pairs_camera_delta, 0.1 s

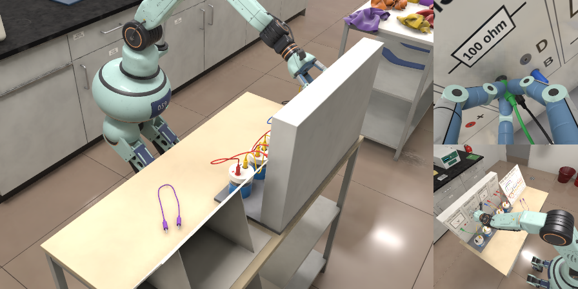R 337 -168 1414, 59 77 -23, -62 62 49, 6, tips 0 -8 142, 11 4 143, -11 7 144. Base. Camera 984, 2 -79 -61

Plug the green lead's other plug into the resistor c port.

position x=+3 y=+2 z=-1 grip=-5 thumb thumb_x=+0 thumb_y=+10 thumb_z=-6 index index_x=-23 index_y=-9 index_z=-15 middle middle_x=+22 middle_y=-10 middle_z=-15
